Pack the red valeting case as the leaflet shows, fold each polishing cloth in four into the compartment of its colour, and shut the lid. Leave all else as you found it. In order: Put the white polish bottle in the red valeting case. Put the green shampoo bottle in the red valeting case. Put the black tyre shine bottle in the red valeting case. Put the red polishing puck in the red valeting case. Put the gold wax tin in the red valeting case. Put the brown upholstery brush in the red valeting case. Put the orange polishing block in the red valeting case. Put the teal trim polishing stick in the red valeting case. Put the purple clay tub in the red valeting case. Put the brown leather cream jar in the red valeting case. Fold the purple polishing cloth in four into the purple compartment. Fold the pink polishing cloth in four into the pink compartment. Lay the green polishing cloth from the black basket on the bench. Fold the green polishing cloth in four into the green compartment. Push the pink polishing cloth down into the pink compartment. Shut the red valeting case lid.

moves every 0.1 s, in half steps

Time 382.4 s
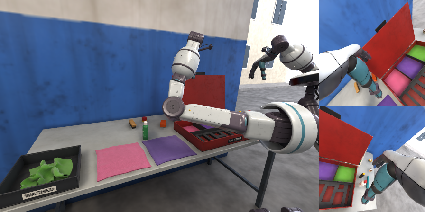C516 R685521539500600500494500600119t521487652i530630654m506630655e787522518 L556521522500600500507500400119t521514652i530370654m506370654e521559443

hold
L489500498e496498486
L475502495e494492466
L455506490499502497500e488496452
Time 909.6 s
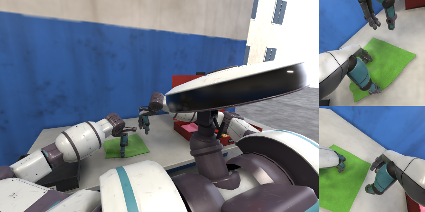C516 R477608485496600500453498588060t521518654i530598655m506598654e605580451 L448629456501600502511501401099t521502653i530386655m506381654e380593338

L499504490t501517497i500490500m500483499
L499502490t501515495i500493500m500484498
L501502491i500494500m499487499
L501502491t500499501i500492498m499493500
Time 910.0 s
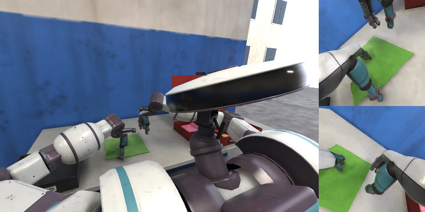C516 R477608485496600500453498588060t521518654i530598655m506598654e605580451 L448629454501600502511502401119t523522648i530373654m506360652e380594336

L500502493t499491504i500493497m499506502
L499502495t499490504m500511502
L498502496t499494502m500511502
L499504497m500508501
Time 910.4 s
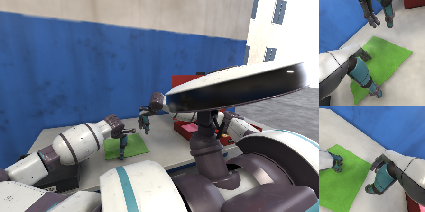C516 R477608485496600500453498588060t521518654i530598655m506598654e605580451 L448629453501600502511502401119t521513652i530372654m506367654e379594335

Lm500507501
Li500495498
Lm500505501
hold
Li500495498m501504501
hold
Li500495498
L500502500t500492501i500503500m500505500
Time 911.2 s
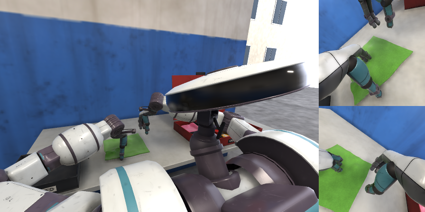C516 R477608485496600500453498588060t521518654i530598655m506598654e605580451 L448629453501600503511503401119t521513652i530371654m506371654e379594335

L500500500t500489501i500507501m500508500
L500494500t500487501i500510501m500510500
L500486500t500488500i500507499m500511500
L497478501t500489500m500511500
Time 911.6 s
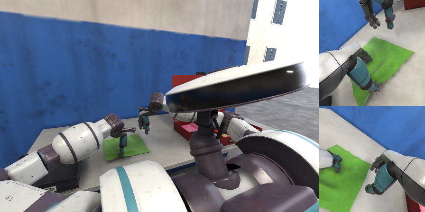C516 R477608485496600500453498588060t521518654i530598655m506598654e605580451 L448627453501600502511502401093t521497653i529384655m506383654e379593335

L489470503500498500500t500489500i500504498m500511500
L479464504500494500500t500489500i500506499m500511500
L466462506499490497500t500488500i500509500m500511500
R498504499 L459466511499486497500i500510500m500512500
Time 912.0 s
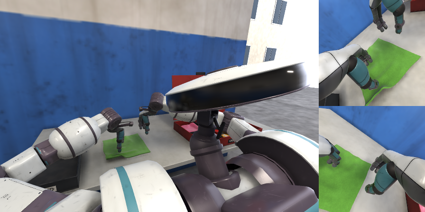C516 R477608485496600500453498588060t521518654i530598655m506598654e605580451 L442620454502600502516501401069t521484653i529392654m506397654e379590335

R492508498500498500500 L454472515498484499500t500498500i500511500m500505500
R484514496498496499500 L451478518500482500500t500499500i500506500m500505500e496482502
R480520495498494499500e485504503 L448484519500480500500t500499500i500505500e497484501
R475524495500494500500 L450492520500482500500t500501500i500501500m499500500e500492500
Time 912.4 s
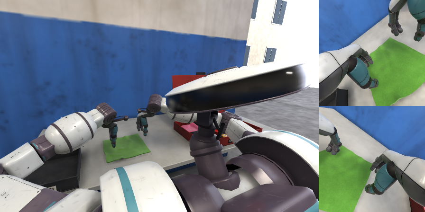C516 R474611484497600499450499587060t521518654i530598655m506598654e602581452 L432615458503600502529501404059t521482653i529400654m506403654e378587335

R475522495502494501500 L455498518501486498500t500495500i500505500m500502500e500496500
R476522493 L463506513500488500500t500499500i500501500m500501500
R482520495500496500500 L472508509500492500500m500501500
R488510497 L482504508500496500500i501501500
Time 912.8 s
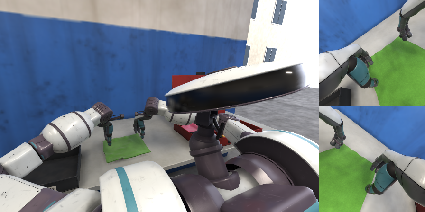C516 R469615483497600499447499585060t521518654i530598655m506598654e599583452 L424616460503600502536500407057t521480653i529402654m506404654e378587335

L492502502500498500500
hold
Li500501500
hold
R500500500
hold
